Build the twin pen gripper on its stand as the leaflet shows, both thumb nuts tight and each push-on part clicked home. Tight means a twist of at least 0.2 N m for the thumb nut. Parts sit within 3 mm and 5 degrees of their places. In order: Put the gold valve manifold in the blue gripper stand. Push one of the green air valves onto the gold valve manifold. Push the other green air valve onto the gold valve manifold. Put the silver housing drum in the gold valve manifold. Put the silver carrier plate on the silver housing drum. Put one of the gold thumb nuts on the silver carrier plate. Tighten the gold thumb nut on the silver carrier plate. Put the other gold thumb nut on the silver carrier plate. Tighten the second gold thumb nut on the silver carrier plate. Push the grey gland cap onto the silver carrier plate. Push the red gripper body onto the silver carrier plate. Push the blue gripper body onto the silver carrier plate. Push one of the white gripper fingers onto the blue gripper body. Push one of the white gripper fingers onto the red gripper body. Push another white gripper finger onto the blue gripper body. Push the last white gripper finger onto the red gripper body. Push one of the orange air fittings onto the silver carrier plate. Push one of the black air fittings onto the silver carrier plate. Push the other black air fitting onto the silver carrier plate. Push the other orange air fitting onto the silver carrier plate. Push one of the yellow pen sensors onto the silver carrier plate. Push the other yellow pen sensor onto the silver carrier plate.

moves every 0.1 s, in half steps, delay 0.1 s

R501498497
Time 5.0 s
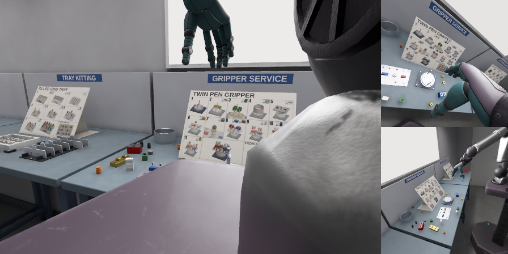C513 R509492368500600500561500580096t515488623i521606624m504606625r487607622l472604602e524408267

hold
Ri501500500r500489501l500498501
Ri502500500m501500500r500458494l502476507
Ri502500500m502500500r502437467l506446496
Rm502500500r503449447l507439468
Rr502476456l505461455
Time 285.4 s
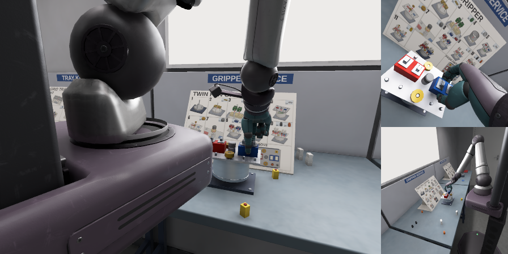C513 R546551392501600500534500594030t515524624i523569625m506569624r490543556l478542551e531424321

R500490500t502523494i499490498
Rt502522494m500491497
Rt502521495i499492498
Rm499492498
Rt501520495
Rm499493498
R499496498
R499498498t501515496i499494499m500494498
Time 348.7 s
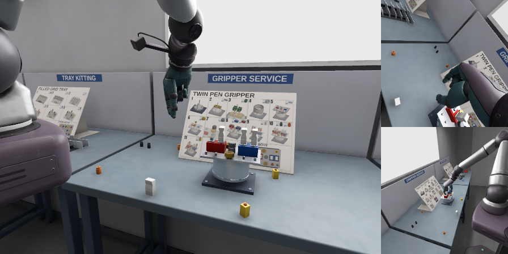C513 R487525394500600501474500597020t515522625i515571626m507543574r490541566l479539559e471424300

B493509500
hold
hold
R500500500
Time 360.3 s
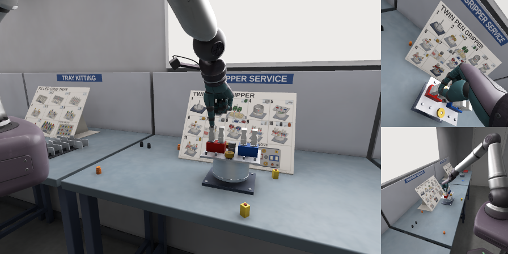C513 R520534401500600500536500593000t515539625i520548623m506544564r490543558l478542552e472427320

R498492501t500487500i496519502m500499509r500499504l501498506
R498492501t501486500i497519502l500500504
Rr500499502l500500503
Rt500495500m500500502r500500502l500500502
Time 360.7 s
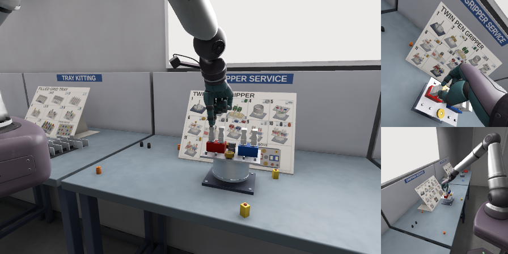C513 R520533401500600500536500593004t515533624i516560625m506543572r490542561l479539557e472426319

hold
Rr500500502
hold
R499502498
R499518498r500499501
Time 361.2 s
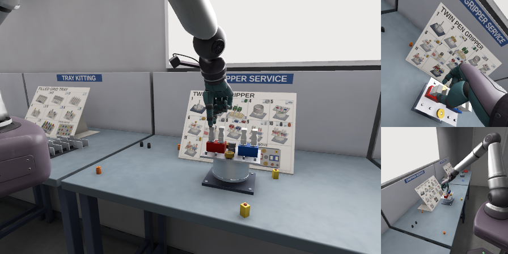C513 R520533401500600500536500593016t515525624i515568625m506543574r490542564l479539559e472426319

R499536498
R497550499r500499501
R497550499r500499501
R497534499
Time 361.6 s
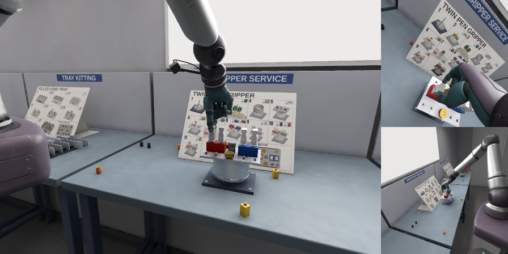C513 R520537401500600500536500593016t515525624i515568625m506543574r490541565l479539559e474429320

R499518498
hold
hold
hold
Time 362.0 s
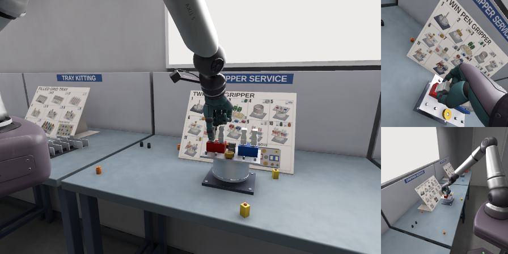C513 R520543401500600500536500593016t515525624i515568625m506543574r490540566l479540559e477431320

Rt500505500i500495500
hold
Rt500505500i500495500
Rt499500500i500499500
Rt500507498i501492498m500500499r500501499
Rt501515495i502484495m500500497r500500497l500500497
Rt502521493i503479492
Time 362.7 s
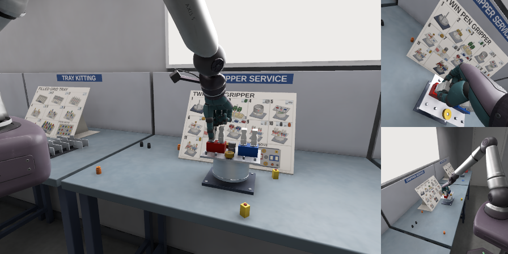C513 R520543401500600500536500593010t515529624i515564625m506543574r490540565l479540559e477431320

Rt501514496i502486495m500500497r500500497l501500497
Rt501508498i501492498m500500497r500500497l501501498
Rm500500497r500500497l501501498
Rm500500497r500500497l500500498
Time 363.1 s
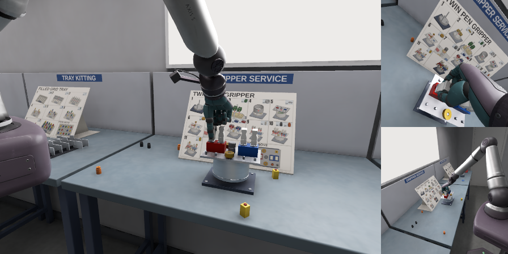C513 R520543401500600500536500593009t515530624i515564625m506543570r490540561l479540555e477431320

Rm500500497r500500497l500500498
hold
Rm500500497r499501498l500501498
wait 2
R497496499t501507498m500501498r500501499l500501499
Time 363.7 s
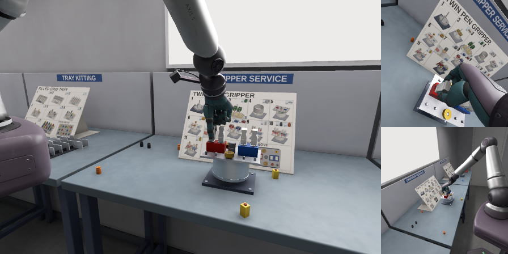C513 R520543401500600500536500593009t515530624i515564625m506543565r490541557l479541552e477431320

R497494499
Ri501492498r500501499
Rt501508498m500501499r500502499
Rt501510498i501490497
Rt501511497i502488496
Rt501513497i502487496
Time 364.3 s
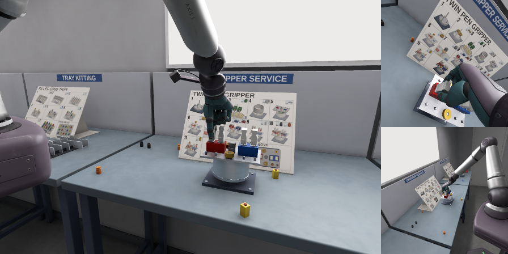C513 R520542401500600500536500593010t515530624i515564625m506545562r490543556l478542551e477431320

Rt502515495i503485495
Rt502516495i503484495
R497498499t502512496i502488496
R497500499t500504499i500496499
Rt499499500i499501500
Rt500497500i500503500
Rt500497500i500503500
hold
Rt500498500m500499503r500499502l500499501
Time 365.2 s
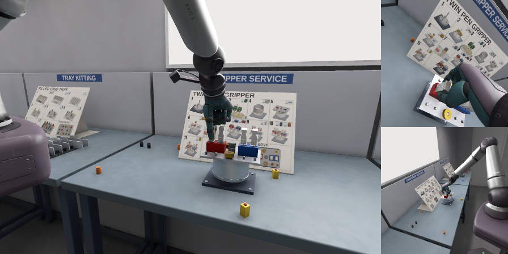C513 R520543401500600500536500593014t515527624i515567625m506545562r490543556l478542551e477431320

Ri500501500m500499506r500497503l501498505
Rm500500507r500498506l500499503
Rr500499504l501498504
Rm500501504l501498503
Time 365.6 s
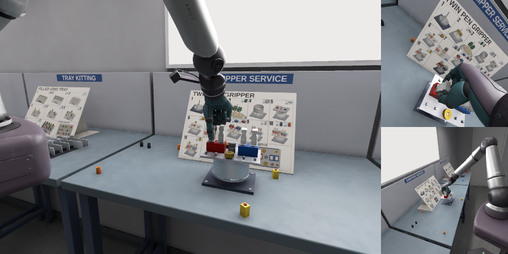C513 R520543401500600500536500593016t515526624i515568625m506544567r490541558l478540554e477431320

Rm500500502r500500502
Rm500500502r500500502l500500502
Rm500500502r500500502
R497496499r500500502l500500501
R497478499r500500502l500500501
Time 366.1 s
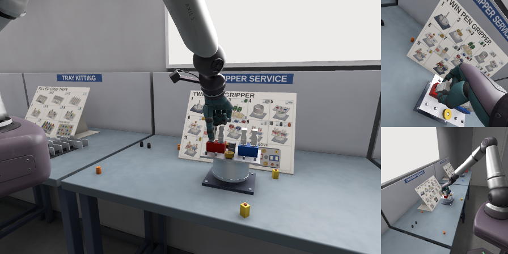C513 R520543401500600500536500593016t515525624i515569625m507545572r490540564l479539558e477431320

R497456499m500499501r500500502l500500501
R488430498500504500500
R470418500502508499500m500499501
R425436502506516499500
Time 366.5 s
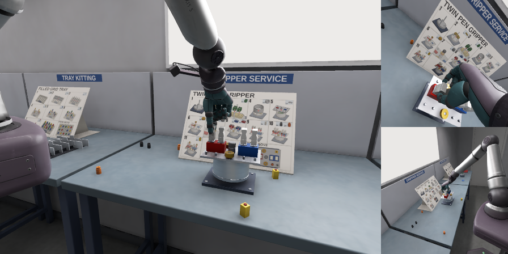C513 R520537401500600500536500593016t515525624i515569625m507544573r490540566l478539559e473428320

R382468503511526500500
R350500501515534500500t501505499i501495499r500500499
R340516501519540498500t501500500i500499500r499500500
R337524500520544496500t501506499i501494499m500500499r500500499
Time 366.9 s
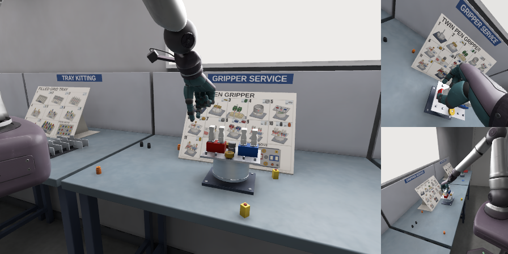C513 R507529402500600504546496589016t515525624i515568625m507543574r490540566l478539559e458417321

R337526500520546496500t501511498i501489497m500500497r500500497l501501498e410470560
R338524502516548497500t499498500i499501500m500500501r500500501l501500500e426480566
R341524501511550500500t499495501e450492567
R343524500506550504500r500500502
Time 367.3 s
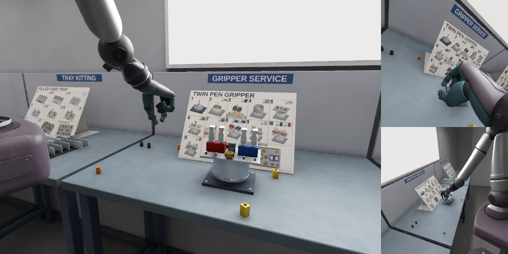C513 R475533404505598517569484570003t516534623i516559623m507543572r490540564l479539558e443412330

R344530497502550510500
R345538499500548515500
R352554500497548519500
R370578501496544521500
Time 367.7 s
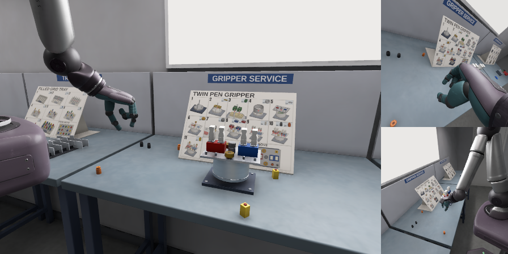C513 R449538404507598518587485546013t515527624i515567625m507543575r490540566l479539559e440413344

R395602504498540520500
R427612503499534518500
R457608501501528513500
R480588498501520508500
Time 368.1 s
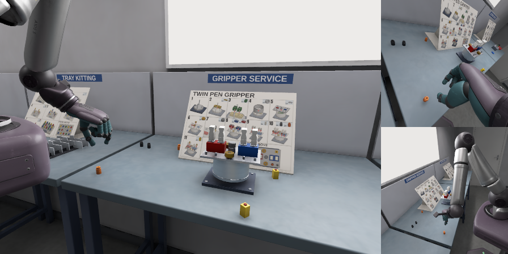C513 R431551405501599516597495526014t515526624i515567625m507543575r490540566l479539559e443427371

R492564497502512506500
R497536497502506504500
hold
R501504497
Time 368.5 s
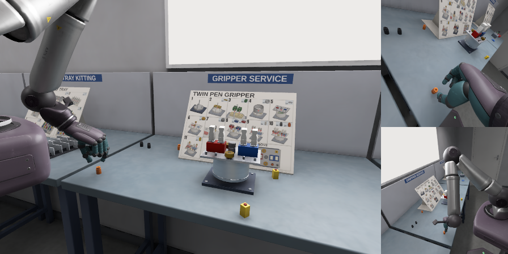C513 R426566405498599517599500514014t515526624i515567625m507543575r490540566l479539559e443440385

hold
hold
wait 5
R500506504
R498514512
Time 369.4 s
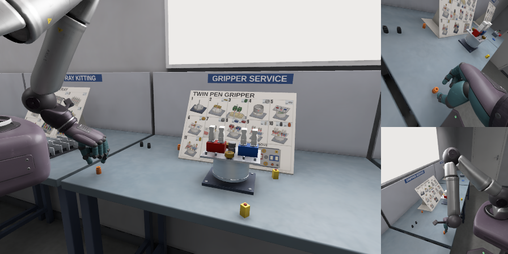C513 R426567405497599517599500514014t515526624i515567625m507543575r490540566l479539559e443440385

R497524512
R497530508
R498530501
R501528497t500504500i500497500
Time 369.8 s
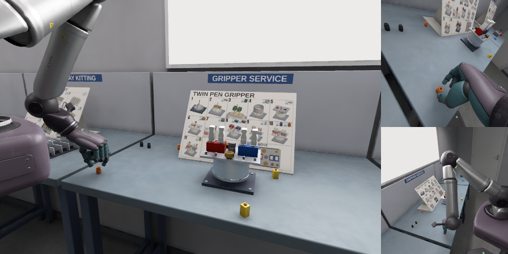C513 R426571407497599517599500514014t515526624i515567625m507543575r490540566l479539559e443444388

R501520497
R501514497t500504500i500496500
R501508497t500504500i500496500
Ri500496500
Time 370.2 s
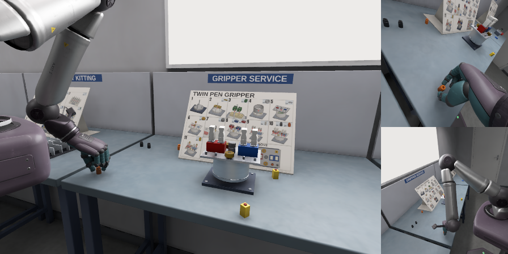C513 R426575407497599517599500514008t515530624i515563625m507543575r490540566l479539559e443448391

Rt500503500i500496500
Rt500501500i500496500
Rt501503499i501497499m500500499
Rt501507498i501493498m500500497r500500498l500501498
Rt501511496i501491496r500500497l500500497
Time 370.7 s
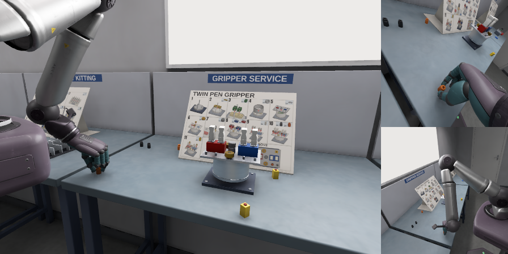C513 R426575407497599517599500514005t515532624i516560626m507543574r490540566l479539559e443448392

R501496497i501491497m500500497r500500497
R501480497t501511497i502490497m500500497r500500497l501500497
R503458497m500500497r500500497e507466471
R514432492t501510498m500500497r500500497l501501498e516438445
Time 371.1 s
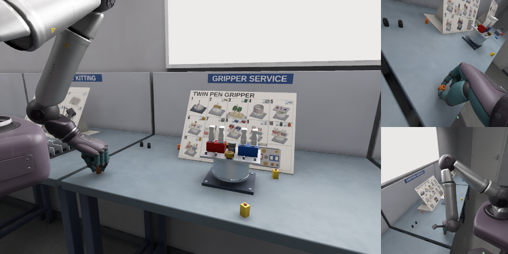C513 R426574407497599517599500514003t515534623i516560625m507544571r490540563l479539556e443447391

R532416484m500500497r500500497l500500498
R565414470
R595422457t501510497m500500497r500501497l500500498
R621440446
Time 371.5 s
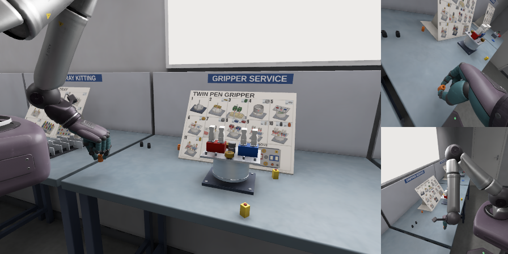C513 R431562405497599517599500514003t515534624i516560625m507544567r490540559l479539553e446435379

R633458441m500500497l500501499
R642472439
R643478439m500501498r499501499l500501499
R645478442
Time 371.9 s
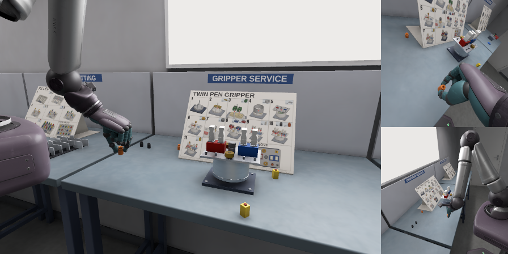C513 R452554396497599517599501514003t515534624i516560625m507544564r490541557l479540552e451422357

R645478447e512476410
R648478454r500502499l500501499e513484423
R650478460e515492435
R652478468
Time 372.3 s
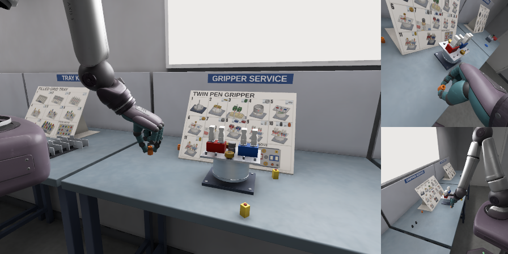C513 R477550387497599517599501514004t515534624i516560625m507545563r490542556l478541551e453417341

R652478474501502497500
R653478482
R653480491
R651480496
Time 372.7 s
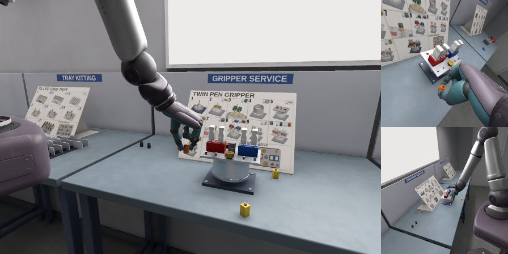C513 R503547382497599517599501513004t515534624i516560625m507545563r490543556l478542550e456417334

R646484500
R629488501
R609492501
R581502500
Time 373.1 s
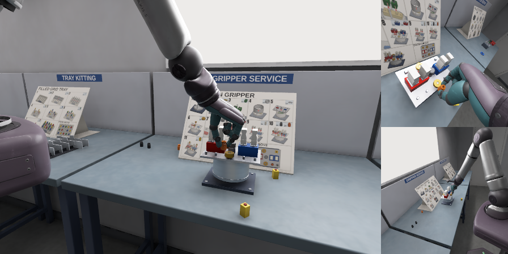C513 R529544382497598517599501513004t515534624i516560625m507545563r490543556l478542550e461421339

R556508500
R532510499
hold
hold
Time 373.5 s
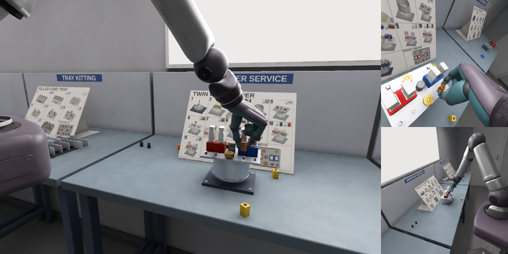C513 R541545382497598517599500513004t515534624i516560625m507545563r490543556l478542550e465425345

hold
hold
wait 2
R496498500
hold
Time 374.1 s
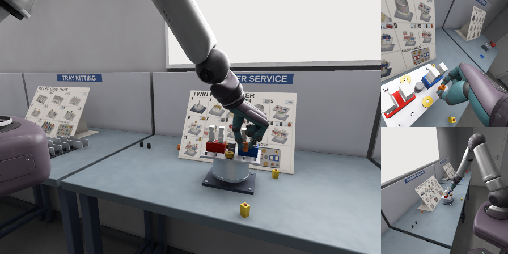C513 R541546382498598517599500513004t515534624i516560625m507545563r490543556l478542550e466425345

hold
hold
hold
R497512499
R497522497500498500500t502510497
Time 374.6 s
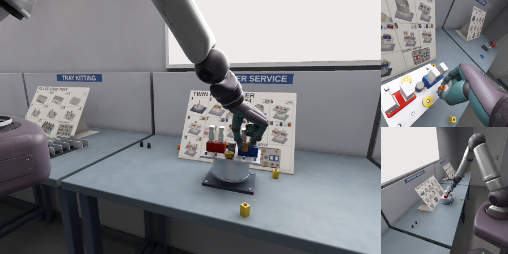C513 R541545382498598517599500513004t515534624i516560625m507545563r490543556l478542550e466425345

R497524497
R498516496
R497512499
R497510499
